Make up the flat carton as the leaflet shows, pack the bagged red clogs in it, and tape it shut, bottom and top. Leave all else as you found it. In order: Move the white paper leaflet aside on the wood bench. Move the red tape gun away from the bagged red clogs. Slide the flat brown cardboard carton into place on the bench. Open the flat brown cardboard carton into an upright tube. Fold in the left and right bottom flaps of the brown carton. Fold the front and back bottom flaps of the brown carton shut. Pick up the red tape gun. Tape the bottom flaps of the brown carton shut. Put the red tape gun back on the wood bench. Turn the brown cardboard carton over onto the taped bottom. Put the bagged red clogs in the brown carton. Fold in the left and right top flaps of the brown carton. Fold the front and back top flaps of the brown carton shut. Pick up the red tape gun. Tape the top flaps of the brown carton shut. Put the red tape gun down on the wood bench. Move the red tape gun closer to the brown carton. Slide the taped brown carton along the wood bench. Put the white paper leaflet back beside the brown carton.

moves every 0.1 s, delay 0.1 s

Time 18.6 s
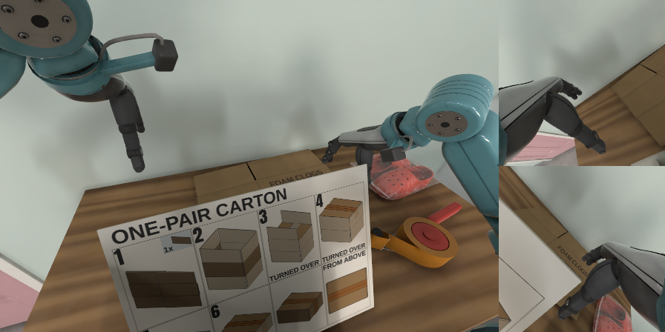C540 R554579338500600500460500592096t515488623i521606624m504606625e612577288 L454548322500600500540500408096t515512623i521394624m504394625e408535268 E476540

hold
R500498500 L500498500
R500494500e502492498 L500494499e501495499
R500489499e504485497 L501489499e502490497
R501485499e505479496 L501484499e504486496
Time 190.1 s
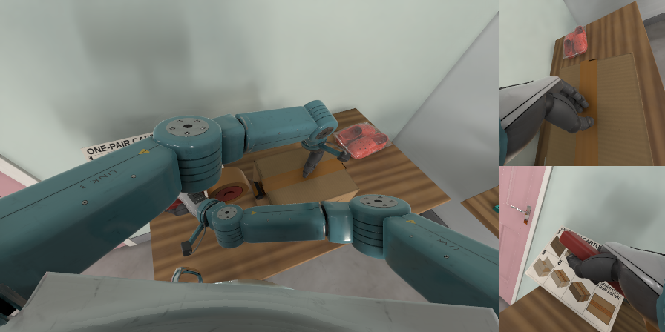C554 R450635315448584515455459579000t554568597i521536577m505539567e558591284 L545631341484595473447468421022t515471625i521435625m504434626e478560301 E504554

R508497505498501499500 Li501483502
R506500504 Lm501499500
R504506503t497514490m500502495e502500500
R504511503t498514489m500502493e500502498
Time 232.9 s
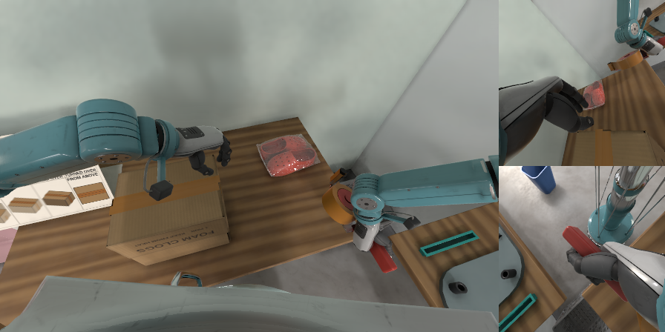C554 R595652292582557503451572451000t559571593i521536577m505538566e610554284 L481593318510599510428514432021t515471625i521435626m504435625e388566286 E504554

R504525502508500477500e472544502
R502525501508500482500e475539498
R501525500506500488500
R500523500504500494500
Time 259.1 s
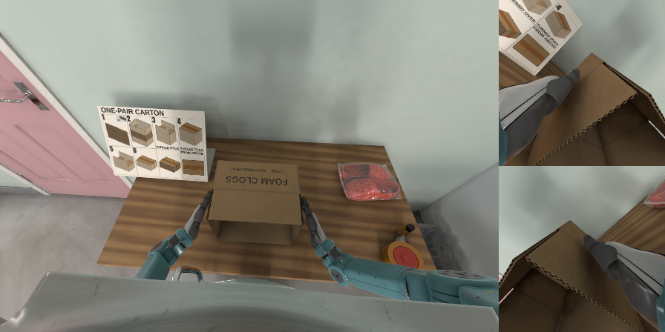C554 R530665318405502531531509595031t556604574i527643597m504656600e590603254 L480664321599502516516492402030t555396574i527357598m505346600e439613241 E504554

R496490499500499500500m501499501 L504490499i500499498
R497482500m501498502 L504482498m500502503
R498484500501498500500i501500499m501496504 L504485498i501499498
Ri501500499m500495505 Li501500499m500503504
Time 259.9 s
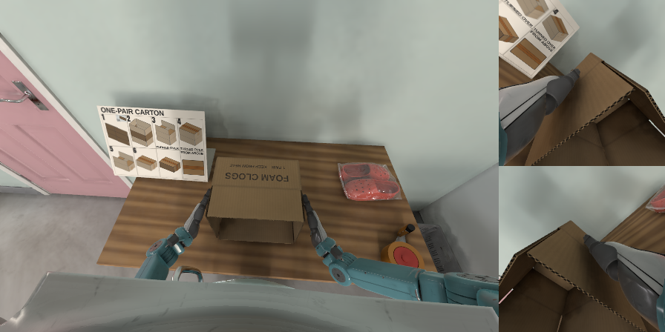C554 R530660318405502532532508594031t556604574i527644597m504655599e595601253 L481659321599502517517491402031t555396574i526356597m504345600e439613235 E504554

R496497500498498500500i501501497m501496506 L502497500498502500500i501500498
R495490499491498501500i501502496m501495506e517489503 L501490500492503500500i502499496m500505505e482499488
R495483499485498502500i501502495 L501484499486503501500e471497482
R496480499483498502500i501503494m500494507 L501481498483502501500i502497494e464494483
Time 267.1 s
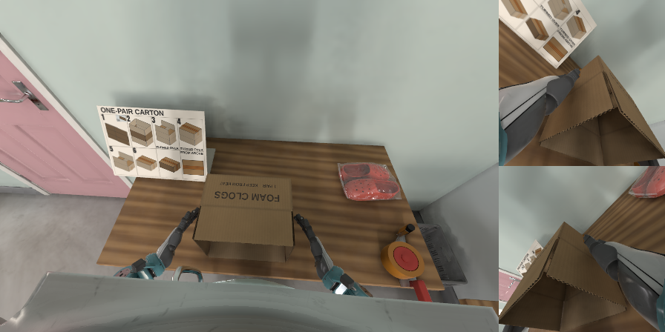C554 R527660296404506529529526592030t556604574i527643597m504653601e582606207 L467659300599506515516474405030t555396574i527356597m504347602e424607213 E504554

R480501501 L520503498e501500501
R487499501 L514500499e499500500
R492499500 Li500501501
Rm500495506 Li500502502
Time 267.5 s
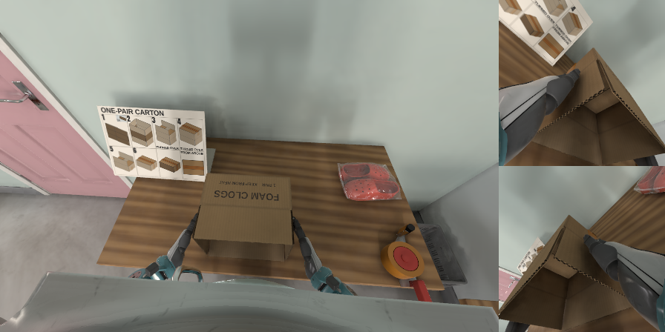C554 R521661296405507530530525592033t556604574i527645594m504658597e575608207 L473661300598507517518475405032t555396574i527354594m505343598e425607214 E504554

Ri499497503 Lm500504505
R496498500i499497504m500494507 L504499499i500503503m500505506
R496488503494498502500m500493507 L504489501494503499500
R496474505487498502500m500493508 L504476504487503500500i499504505m500506507
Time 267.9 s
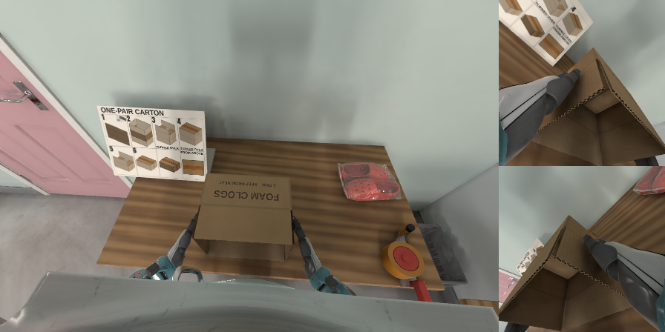C554 R521660296405507530531526591033t556604574i527645595m504657597e575608206 L473660300598507518519474405032t555396574i527354594m505343598e426607213 E504554

R497468507484497502500i500496504 L505469507483503500500i500504504m500507508
R497469508483497503500m501495506 L506470507483503500500i500504505m500507508
R497476507486497503500i500496504m501493507 L508476507486503499500i500505505m500507508
R496483505489497503500i500496505m501493508 L507482505489503499500i500504505m500508509
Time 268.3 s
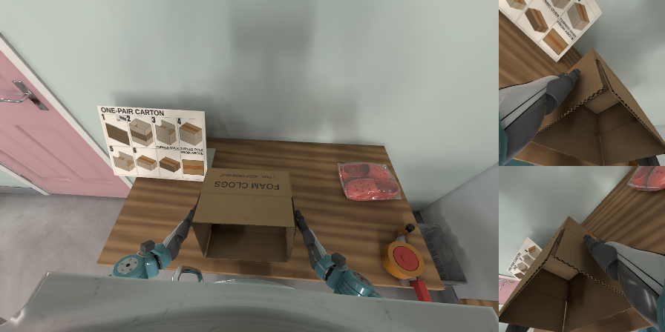C554 R521649300405512529531547583032t556604574i526644595m504657598e594602211 L473649303598513515519453414032t555396574i526355594m504344599e405601216 E504554

R496487505491497503500 L512482504492504497500
R496488504492497503500m501492509 L509484503492504497500m501509510
R496486506490497503500i500495506m501492509e521487531 L505485506489503498500i501505506
R496483510486497504500i500494507m501492510e522484539 L503483509486503499500i501506507m501510511
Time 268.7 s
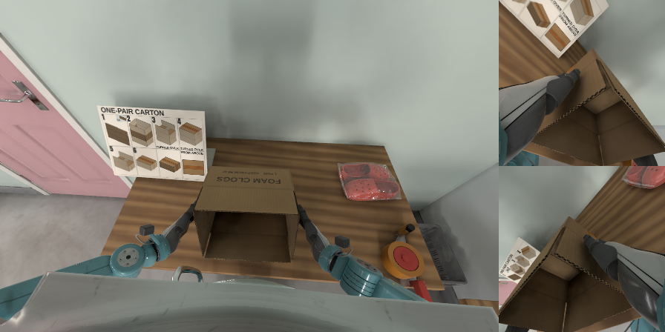C554 R522644302405515528531558575032t556604574i527645595m504656597e605597221 L474644305598515514520442421031t555396574i526355595m503345599e384588240 E504554

R496482513483496504500m501491510e522481544 L505482511483503499500m501510511
R496483513482496504500m501491511e518479545 L507483513482503499500m501509510
R496486512484497504500m501489512e514479543 L509485513483504498500m501509509
R496489511486497503500e510481538 L509487512486504498500m501509509
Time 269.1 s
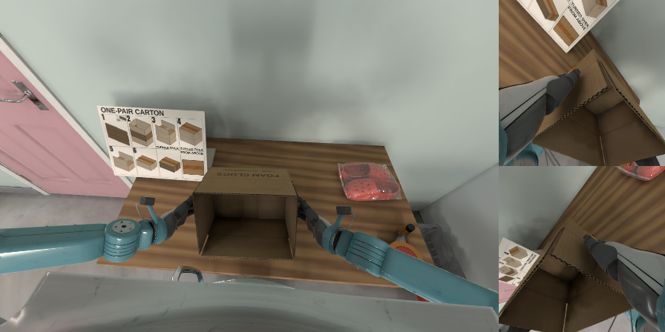C554 R522638308405519523530575559031t556604574i527643597m504656599e613591236 L474639310597520511522425438030t555396574i527357597m504346602e378574263 E504554

R496491511487497504500m501488513e506483533 L508489511487504498500
R495491512486497504500e504483533 L508490513486503497500
R495493514484497504500m501488513e502482536 L509491516484503497500
R495495516483498505500m500489512e499482536 L509493518483503498500i499504504
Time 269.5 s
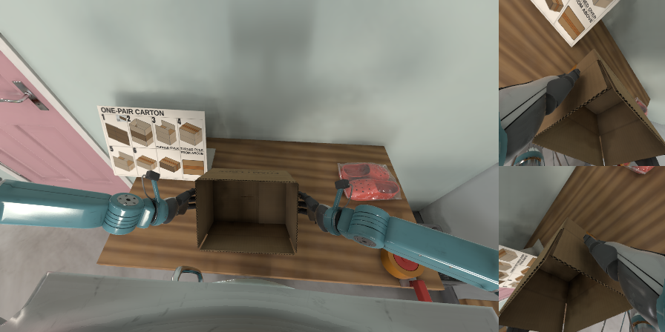C554 R523636313405523519529585543030t556604574i527643598m505655601e616584250 L474636316597522507523414454030t555396574i527357597m505346602e381559282 E504554

R496496517483498505500i499497503m500488512e495483533 L509495519482503498500
R496499518482498505500m500487512 L509499519481503498500
R494501518482498505500 L509502518482502498500i499503503
R494504519482498505500i500498501m501489511 L508505518482502498500
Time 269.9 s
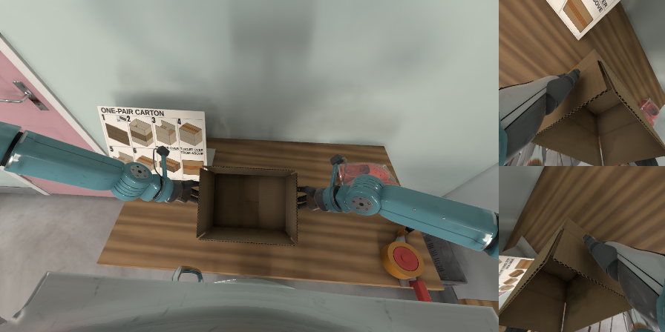C554 R524636321404526513528594519029t556604574i526642599m504653602e615577263 L475636324597525500524406477029t555396574i527357597m505346602e392546297 E504554

R494506521483499505500i500499501 L508507519482502497500
R495510521483499505500 L509510519481501497500
R496512521482500505500i500499501 L508513518481501498500m500510510
R496516521482500506500m500488511 L508517518482501498500
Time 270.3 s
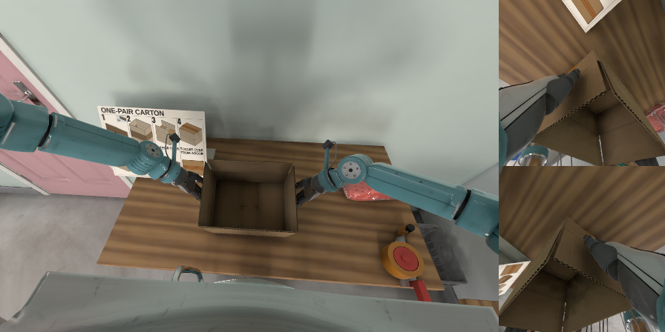C554 R525641329404526506526596495030t556604574i527643598m505654601e608577273 L476640333596526493526403502030t555396574i527357597m505346601e402546304 E504554

R496520522483500505500i500499501 L508520519482500497500e525541503
R496516516487500505500i500499502m500488511 L507516514486499497500e520537500
L506507505493499497500
R494500500i499500500m500488512 Li500502503
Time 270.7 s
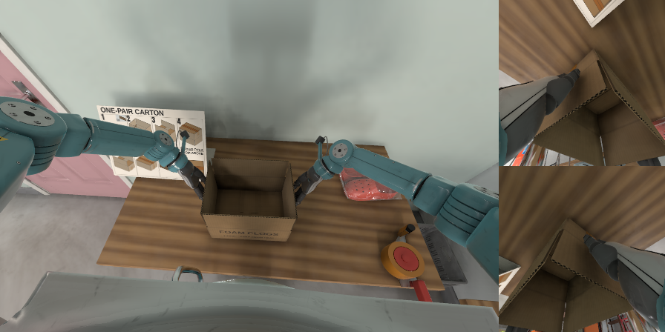C554 R526648337403525500524594474029t556604574i527642598m504653602e594581282 L476647339596525487527406522029t555396574i526357597m504347602e412558306 E504554

Rm501488512
hold
R502499499i500501499m501489511 L498499500i500502502
R515499498 L485499501e486511490
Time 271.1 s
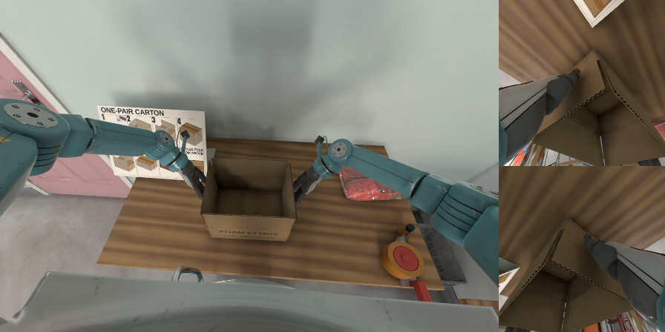C554 R526648337403525499524593474029t556604574i526642598m504652603e593581283 L476647340596525487528407522029t555396574i527357598m504347602e413559306 E504554

R522489496501502504500m501491508 L479490500501499496500m500508508e474505486
R521473494504501502500m500493506 L480475497503499497500i500499498m500505505e465490484
R515460493506500501500m500507494 L487460495506500498500i500498498m500494494e461479483
R510451493507500500500m499509491 L492452494507500499500i500498498m500492492e461476480
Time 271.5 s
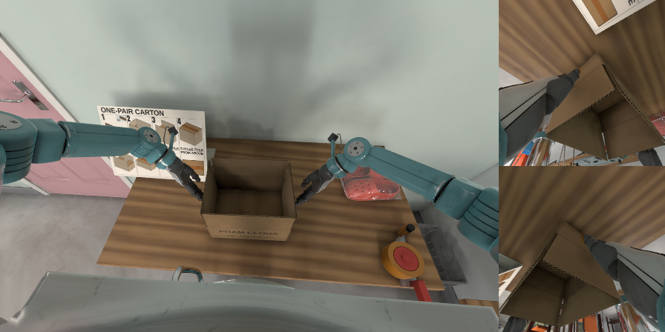C554 R533640335403523502522595478024t556604574i526643597m505641614e601578279 L468640339597522488524405520024t555396574i527358599m505356611e403558302 E504554

R507448493507500500500m499511489 L494449494508500499500m500492492e466474481
R505447493508500500500 L494448494508500499500m500496495e471471481
R504450494508499498500 L497448495508501501500
R503453496509498495500m500501499 L502449497509502504500
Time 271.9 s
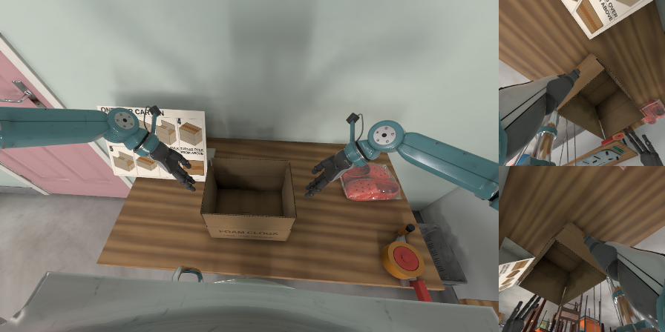C554 R536618333403523505523597489029t556604574i526643597m504653602e614568273 L465618337597523491524403508029t555396574i527357597m505347603e388546294 E504554

R501461498508498491500e510475502 L509458500510502508500
R500470501508498487500 L515469502510502512500
R498478504507497484500 L519479502509503515500
R497483504507497484500 L521485503509503516500e519475515
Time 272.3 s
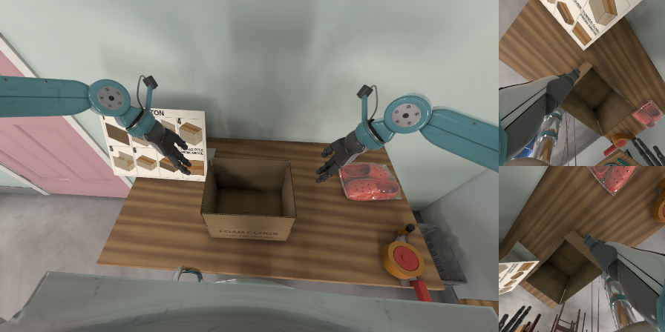C554 R537603332408538506538592501030t556604574i526643597m504653602e619558273 L470602337592538493537408493029t555396574i527357597m505347602e386533292 E504554

R496486504507498484500 L521488503508503516500
R497489505506498483500 L521489503508502515500
R497490505506497483500 L521490504509502515500
R496490505507497483500 L521490504509502516500
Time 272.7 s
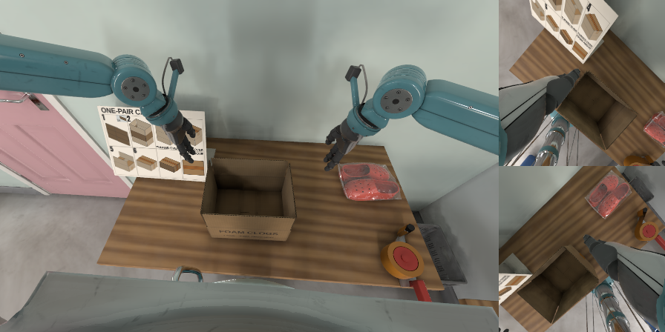C554 R536599334420559507560580511030t556604574i526643597m504653602e615552280 L478598338581559496557420480029t555396574i527357597m505347602e396522299 E504554

R496490505507498483500 L521490504509502516500
R496490505506498483500 L521490503509503516500
R495490505506498484500 L521490503508503516500
R495490505506498484500 L521491503508502516500e546480507
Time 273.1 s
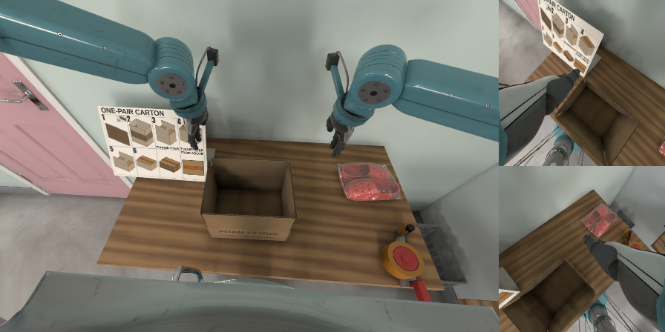C554 R535595337436576511577561521030t556604574i526643597m504653602e608547287 L486595340565576502573439468029t555396574i527357597m505347602e412512305 E504554

R497493504505498487500 L516493501507501511500e535485503
R499496502 L507497500503501505500e516492500
Le504499500
L499500500500500500500
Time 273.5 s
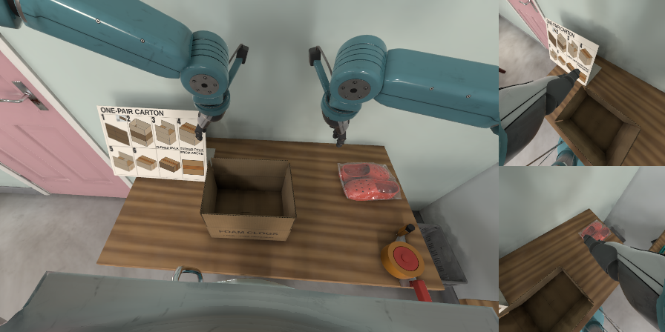C554 R534592338448584515584548525030t556604574i526643597m504653602e602543292 L491592341554584507580452463029t555396574i527357597m505347602e426506306 E504554

L500500500
hold
hold
hold
